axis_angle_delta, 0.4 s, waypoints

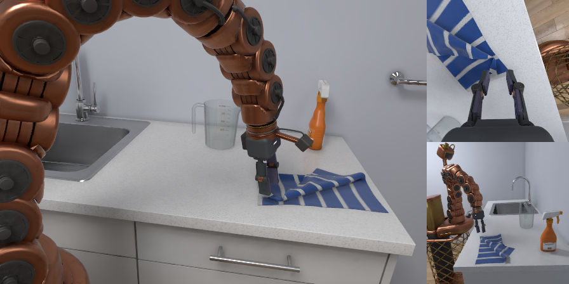R 371 -411 963, 11 -21 -97, -89 41 -19, 34. Camera -277 -361 1313, 92 12 -37, 14 -99 4

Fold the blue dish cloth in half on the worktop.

position: 1.8 -0.6 -0.5; rotation: 0.73 0.46 0.50 13.2
